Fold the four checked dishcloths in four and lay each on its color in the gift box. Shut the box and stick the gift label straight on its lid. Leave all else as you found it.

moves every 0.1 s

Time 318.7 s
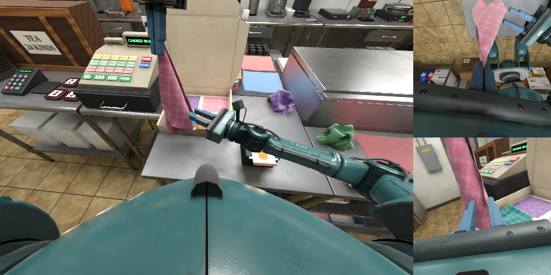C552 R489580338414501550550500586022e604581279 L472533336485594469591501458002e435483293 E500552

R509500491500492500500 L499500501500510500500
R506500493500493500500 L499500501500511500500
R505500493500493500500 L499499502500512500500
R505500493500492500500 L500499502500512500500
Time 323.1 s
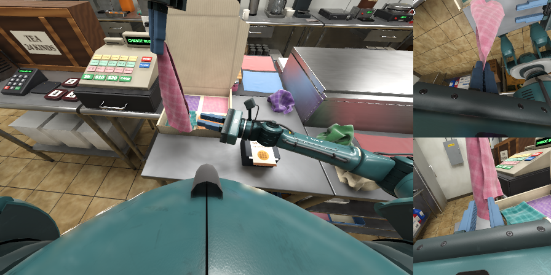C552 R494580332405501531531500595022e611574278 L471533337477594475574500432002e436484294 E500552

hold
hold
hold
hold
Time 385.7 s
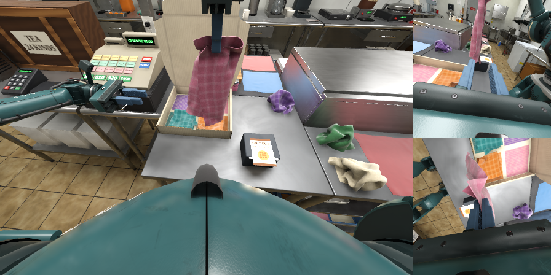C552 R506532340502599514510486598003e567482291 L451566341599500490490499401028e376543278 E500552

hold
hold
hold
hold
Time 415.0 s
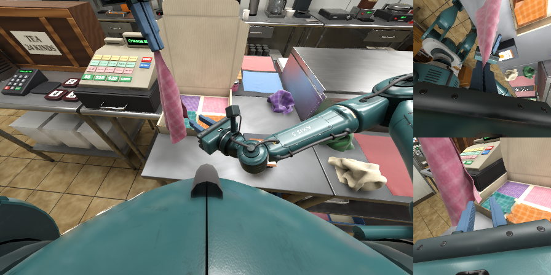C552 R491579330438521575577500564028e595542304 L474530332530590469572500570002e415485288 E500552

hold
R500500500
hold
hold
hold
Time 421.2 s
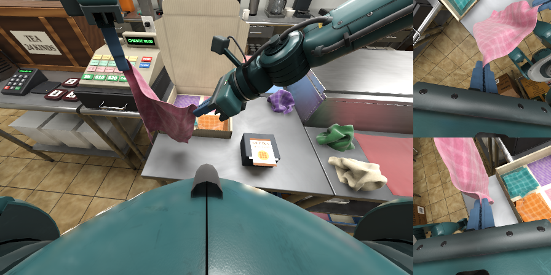C552 R494562320432570521528499596002e582478280 L455536325496600497550499413002e398493284 E500552

R505492494498495489500 L494506495502516495500
R504492494497495490500 L494506495502516495500
R504491495497495490500e478485482 L494506495502516495500
R504491494497495490500e482488485 L494506495502516495500
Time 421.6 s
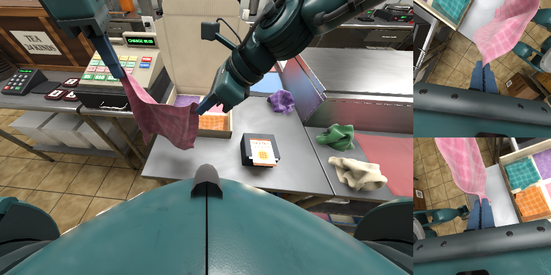C552 R495558317443581513521499598002e571469270 L452539323503600500527499404002e391498281 E500552

R504492494497495489500e485491487 L494506495502516495500
R504493493498496487500e482492487 L495510494502514495500
R505493493498496486500e480492486 L496515493501512494500
R505493492498497485500e480493487 L496518492500511493500
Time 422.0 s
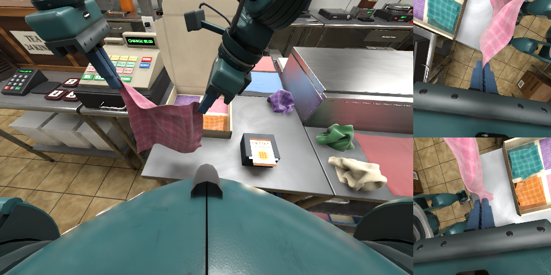C552 R497555314459591507515499599002e563465264 L450544320512599501507500400002e385504278 E500552

R505493492498497485500e482495490 L496518491500511494500
R505493492498497485500e484497492 L496518491500512494500
R505493493498497486500e486498495 L496516492500511494500
R503496495498498491500e492499498 L497510495500506496500
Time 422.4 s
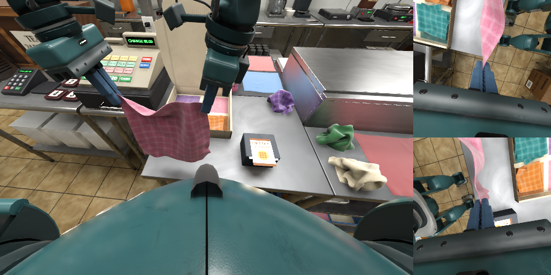C552 R499552311479598503511499599002e556463261 L449552317521598498491500400002e379512274 E500552

L499503498500502499500
R501500500 L501500500
hold
hold
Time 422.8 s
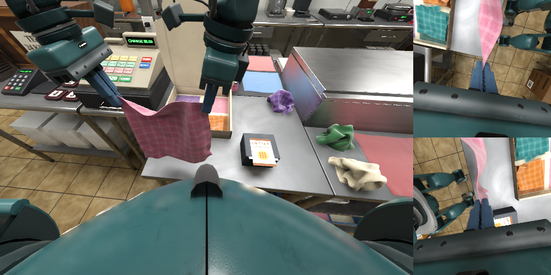C552 R500552311480598502510500599002e555463261 L449552316521598498490500400002e378512273 E500552

hold
hold
hold
hold
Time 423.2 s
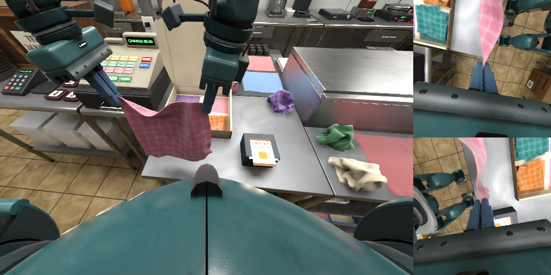C552 R500552311480598502510500599002e555463261 L449552316521598498491500400002e378512273 E500552

hold
hold
hold
hold
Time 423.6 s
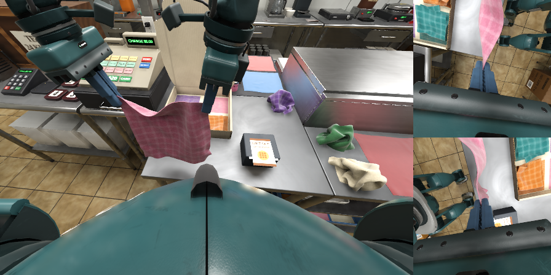C552 R500552311480598502510500599002e556463261 L449552316521598498491500400002e378512273 E500552

hold
R499504492498500500500e505501503 L498504492498500500500
R498508484497499500500e510503506 L496508484496500500500
R498510480496499500500e512503508 L495509481495500500500
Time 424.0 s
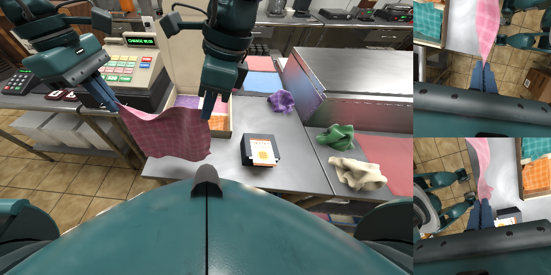C552 R499554306480598499510503599002e558463262 L448554312521598494491496400002e377513272 E500552

R498509480495500501500e512503509 L496509482495501501500
R498508480495500501500e512504509 L496509482495501501500
R498508480495500500500e511505510 L496509482495500500500
R497507481495500500500e510505511 L496509481495500500500
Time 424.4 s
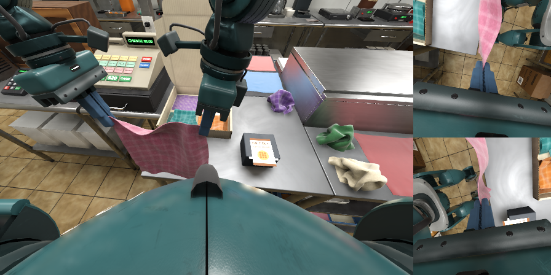C552 R498558298479598492510510599002e562465266 L446558304520597487490489401002e374516269 E500552

R497508481495500501500e510506512 L496510480495500501500
R498509481495500501500e509507512 L496510481495500501500
R498511482495500500500e508507513 L496510483496500500500
R499515487496500500500e505509517 L497514487496500500500
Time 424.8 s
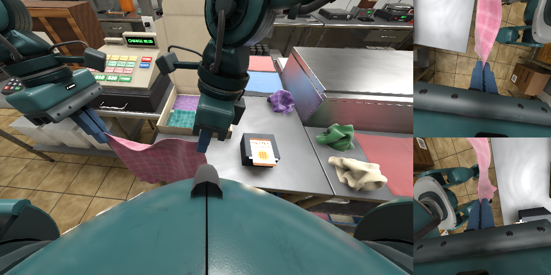C552 R497562290479597486510517598002e566468271 L444563296519596481491483402002e372519265 E500552

R499520493497500501500e502511520 L498519492
R500523497497500501500e498510519 L500522497497500501500
R501521499e495509515 L500521499
R501514509498500500500e498509514 L500515508498500500500
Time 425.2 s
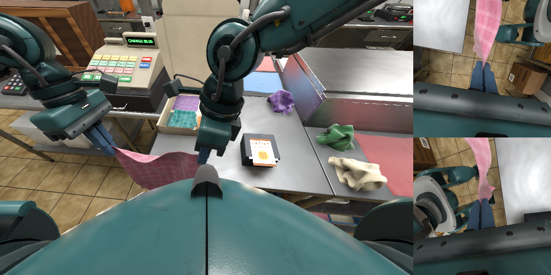C552 R497571289478596482510520597002e566472278 L444572295518596478491479403002e371522265 E500552

R502507518497500500500 L501507518498500500500
R503503524 L502503524497500500500
R503502525498500500500 L503503525
R502502525498500500500 L503503524498500500500e511493518
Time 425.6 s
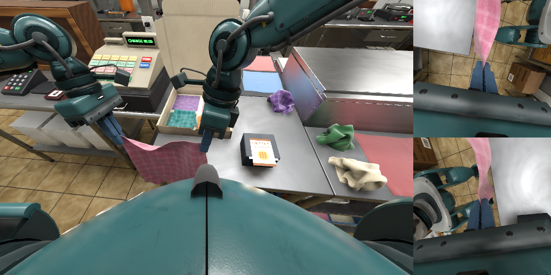C552 R498573299478595479510524597002e567477285 L445573305519595474491475403002e375521272 E500552

R502504524498500500500 L502503524
R503506524 L502505524499500500500
R502508523 L503508522
R502509523 L503509522
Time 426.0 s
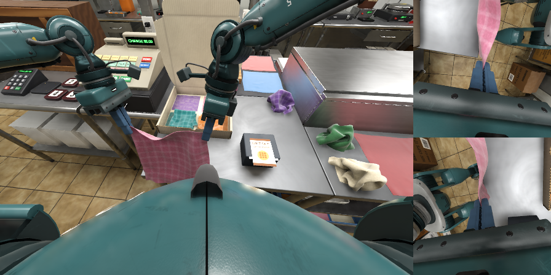C552 R499575308478595477510526596002e567483291 L446576314518594472491474404002e379519279 E500552

R502509522 L503509523
R502509522e505518515 L503509524
R503510522e508522516 L503509524
R503512521501500501500e507521515 L503511521501500500500
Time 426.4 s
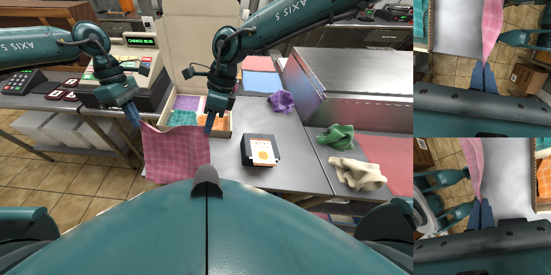C552 R500580319478595477510525596002e568490297 L447580326519594473491474404002e384520286 E500552

R502514518502500500500e506519513 L502513517502500500500
R501514516503500500500e504518511 L501515515503500500500
R501515515503500500500e501515509 L501515515503500500500
R501515515e498512508 L501515515502500500500
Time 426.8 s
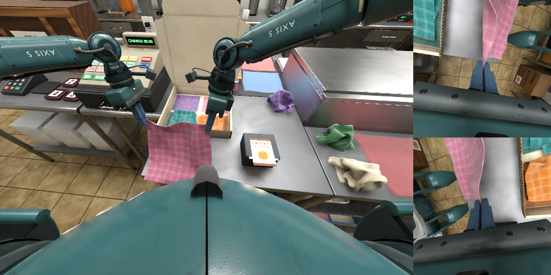C552 R501586326478596481510522597002e570498302 L448587332519595476491477403002e387522290 E500552

R501515515502500500500e499514508 L502515516503500500500
R501516515505500499500e501514507 L502516515505500500500
R502517516508500499500e500511505 L502516515507500499500
R502517516508500499500e500510505 L502517516508500499500
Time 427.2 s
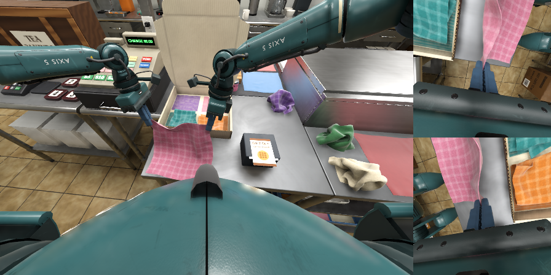C552 R502593333479597489510514599002e570503305 L449593339519597483490485402002e389525293 E500552

R502516515507500500500e501511505 L501517515508500499500
R502509510505500500500e501506503 L501510510
R501503503e501502501 L500503503502500500500
hold
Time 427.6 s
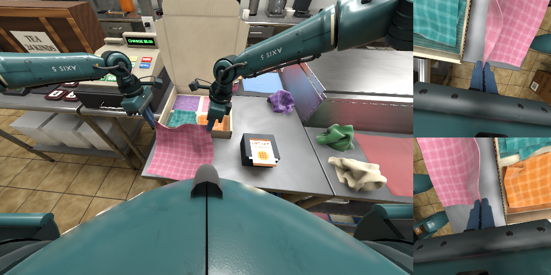C552 R502597336479598494510508599002e570507307 L449597343520597489490491401002e390527294 E500552

hold
hold
hold
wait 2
R500497501501500500500 L500498500501500500500
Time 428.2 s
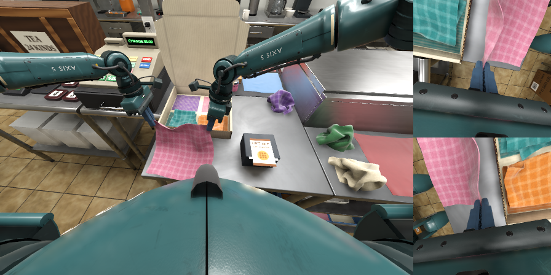C552 R502597336479598494510508599002e570507306 L449597342520597489490491401002e390526293 E500552

R500494502 L501496500
R500492502502500500500 L501495500502500499500
R501491502 L500496500
R501491501502500500500 L499496501501500500500
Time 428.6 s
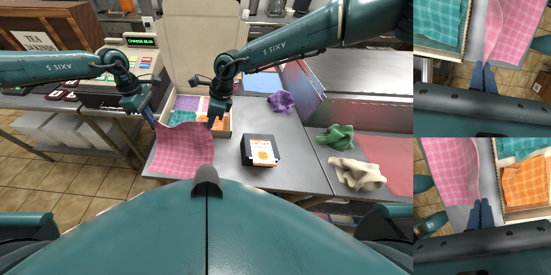C552 R503593337479598496510506599002e571505306 L449595343520598492490493401002e389526293 E500552

R501493500 L500496501501500500500
R501496500
L500499500501500500500
hold
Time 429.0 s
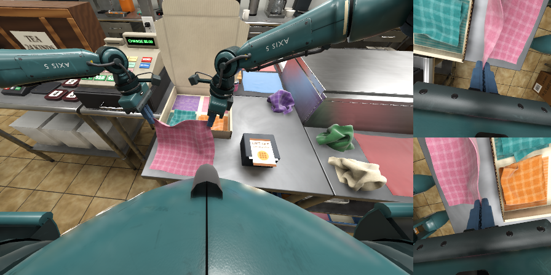C552 R503592337479598497510505599002e571503305 L449594343520598493490495401002e389525292 E500552

hold
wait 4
R503508497506500499500e500497498 L502506498505500500500
R505516495511500498500e501496497 L503512495511500499500
R506519493513500498500e500495497 L504514494513500499500
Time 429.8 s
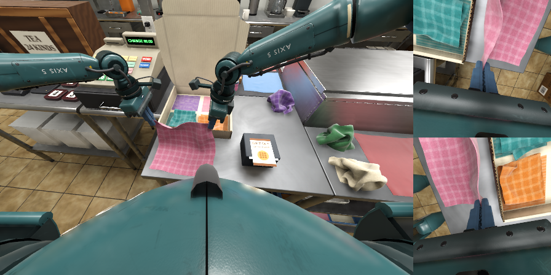C552 R504595336481598505510497599002e572502304 L450597342521598500490502400002e386526290 E500552

R505517492513500499500e497494498 L504513494512500498500e490501489
R502515488511500499500e494495499 L502513491510500499500
R499512484508500499500e492496500 L500511487509500499500
R499511482507500499500e493500501 L498510484508500499500
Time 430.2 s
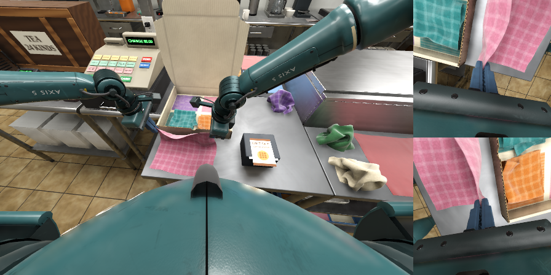C552 R505602331482596521510481598002e569500304 L451602338522596516491518402002e382527285 E500552

R499510483508500499500e496505503 L498510483508500499500
R499511483508500499500e499510505 L498510483508500499500
R499511483507500500500e501516507 L497509483507500499500
R498511483507500500500e503521509 L498510484507500499500
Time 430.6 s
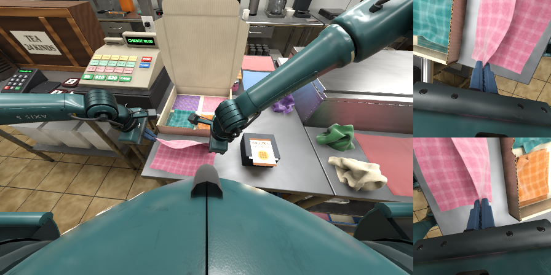C552 R505606323483594531509470595002e569504306 L450606330524593527491530405002e376530278 E500552

R498511484507500499500e502524510 L499511485507500500500
R498511485507500499500 L498512486507500500500
R498510486508500500500 L498511486507500499500
R498511485508500499500 L498511485506500499500
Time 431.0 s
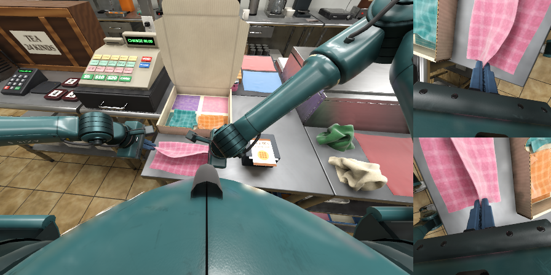C552 R503611316484590541509460591002e567513309 L449611324525590537491540409002e373534272 E500552

R499512485507500499500 L498511485506500499500
R499513486505500500500 L498513486505500499500
R499514487503500500500 L499515486504500500500e495513489
R499514487502500500500 L499515487503500500500e498513492
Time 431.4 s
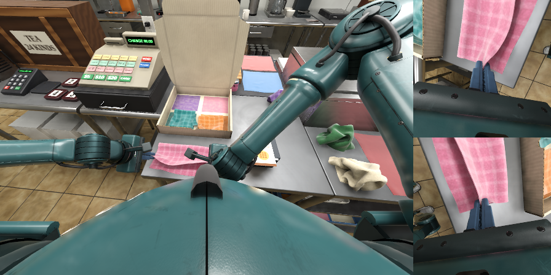C552 R503616311484586548509453588002e562521312 L448616319526587543492546412002e371539267 E500552

R499512488502500500500 L499514488
R499508492 L500509492501500500500
hold
hold
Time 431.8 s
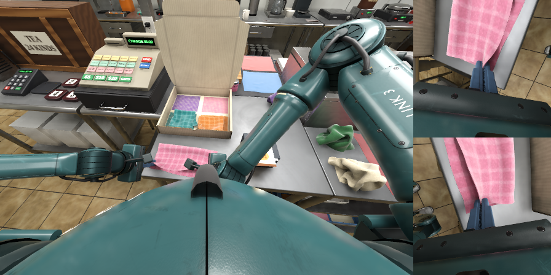C552 R503621307484585550509451587002e559526313 L448621314526586545492548413002e370543266 E500552

hold
R500499500500500500514 L500500500500500500514
R500499500500500500512 L500500500500500500512
hold
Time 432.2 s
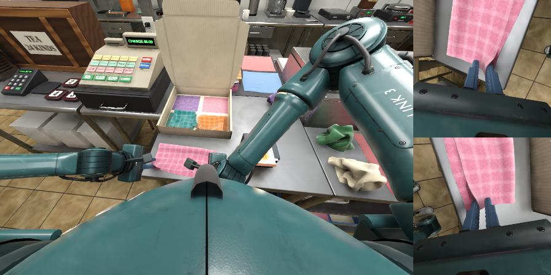C552 R503620307484585550509451587014e559526313 L448621314526586545492548413014e370543266 E500552

hold
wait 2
R505498500 L494498501
R511496499 L488497502e493501482
R514496499 L486496502
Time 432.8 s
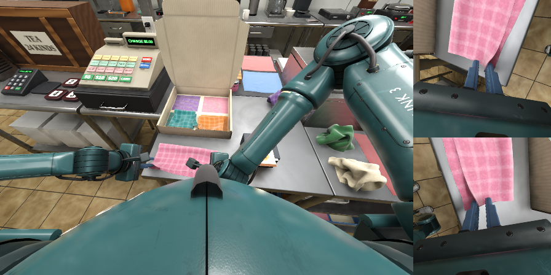C552 R504620307484585550509451587014e561525313 L446620315526586545492548413014e369543262 E500552

R514496498 L486496501
R514495499 L486496502
R512496499 L487497501
R507498499e510500499 L492498500
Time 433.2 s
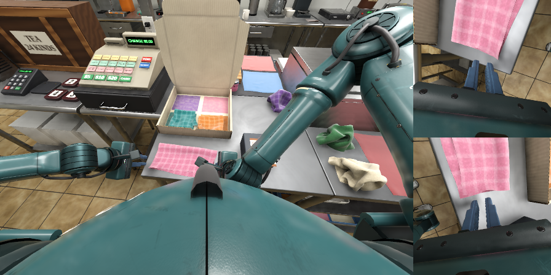C552 R511617306484585550509451587014e567523312 L440618315526586545492548413014e367541255 E500552

Re505502500 L497499500
hold
R500500500
R499500500500500499526 L500500500499500499506
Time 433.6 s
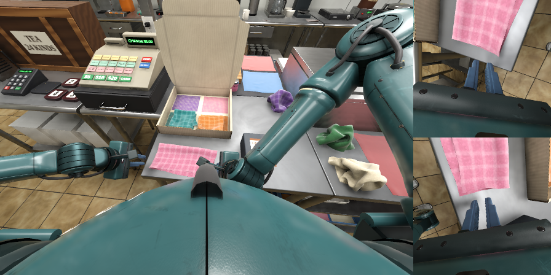C552 R511617306484585550509451587014e568523312 L439618315526586545492548413014e366541254 E500552

R494499502498501499500 L498501500494498496500
R489498503496501499500 L496501501489495493500
R486498504495500498500 L496501501487494492500
R486497504495500498500 L497500501487494491500
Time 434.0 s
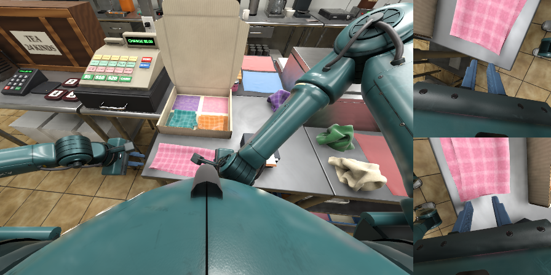C552 R508617307486588546509455589037e565522312 L438619315530588537499539408020e366540254 E500552

R486497503495501499500 L497500501487494491500
R486497503495501499500 L496500501486494491500
R485498503494500499500 L496500500486494491500
R485498503494500499500e490493499 L497500500487494491500
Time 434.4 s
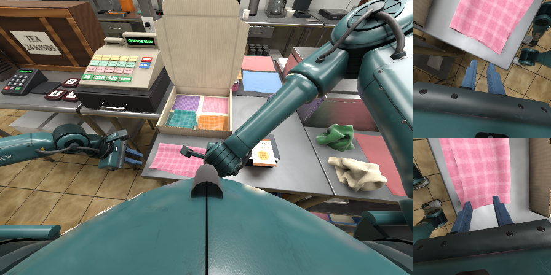C552 R501615308489592538508463592040e562520312 L436619316540589520513516402020e367540255 E500552

R485497503495500498500 L497499501487494491500
R485497503495501498500 L497499501486494491500
R486498503495501499500 L497500500486494491500
R486498503495500499500 L497500500486494491500
